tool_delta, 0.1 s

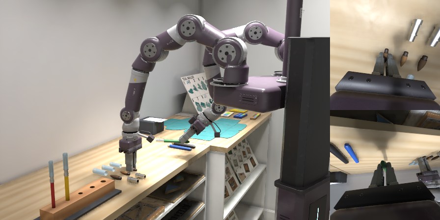R 81 454 1562, -69 71 12, -16 0 -99, 12. L -137 522 1391, 0 100 1, -50 0 -87, 12. Base. Camera 1396, 0 20 98, 100 0 0

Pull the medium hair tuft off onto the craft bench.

R500500500500500500488 L500500500500500500514 B500500500
